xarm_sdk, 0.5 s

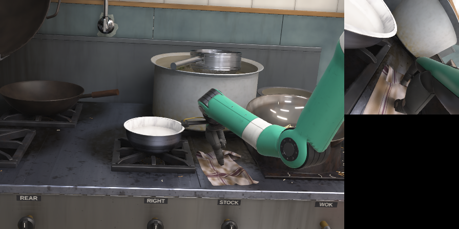R 641 -282 823, -19 -23 -95, 62 -78 6, 28, tips 21 24 153, 22 89 155, 9 54 93. Camera -270 1067 1442, 62 -73 -29, -75 -66 6
arm.set_servo_cartesian([640.7, -282.0, 822.5, 176.2, 17.1, 37.2])
arm.set_gripper_position(197)
arm.move_thumb(20.6, 23.9, 152.7)
arm.move_index(22.0, 89.1, 154.8)
arm.move_middle(8.8, 54.5, 93.2)

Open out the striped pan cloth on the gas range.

arm.set_servo_cartesian([645.4, -287.5, 819.1, 177.6, 17.2, 39.1])
arm.set_gripper_position(328)
arm.move_thumb(24.8, 8.3, 153.0)
arm.move_index(21.7, 98.5, 154.9)
arm.move_middle(8.8, 53.7, 93.1)
